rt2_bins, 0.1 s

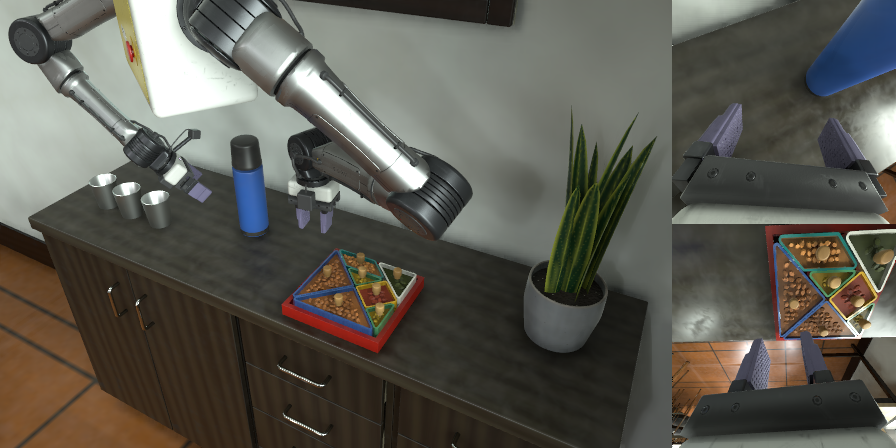R 194 -109 1043, 0 0 -100, 69 -73 0, 40. L 27 278 973, 64 0 -77, 0 -100 0, 94. Base. Camera -176 -1041 1719, 34 75 -56, 91 -42 -2

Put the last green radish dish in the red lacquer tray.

1 128 128 128 128 128 128 147 128 128 128 128 128 128 0 128 128 128
